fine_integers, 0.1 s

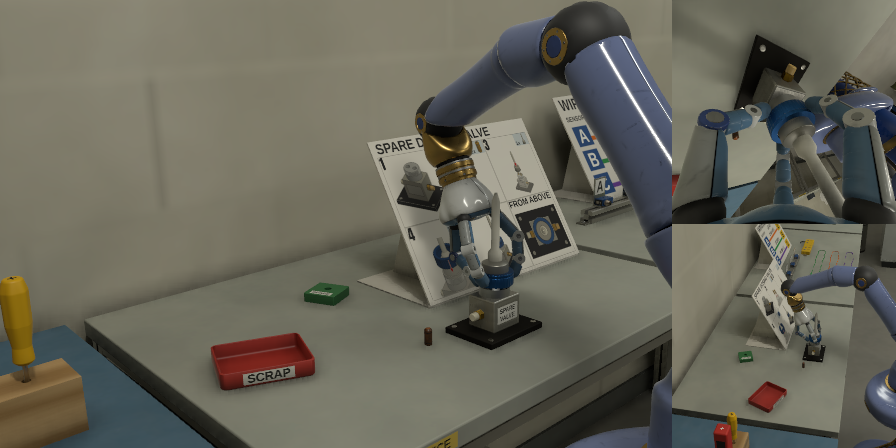R 391 -261 86, -39 18 -90, -82 37 43, 48, tips 0 -25 145, 32 17 146, -31 16 146. Camera 57 733 443, 50 -83 -25, -86 -51 -4
39101,-26104,8637,15462,-23967,-5466,4795,0,-2533,14458,3158,1692,14615,-3078,1615,14618

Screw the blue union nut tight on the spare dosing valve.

39215,-26120,8767,15540,-23932,-5375,3341,0,-1947,14218,958,1040,13866,-933,872,13872
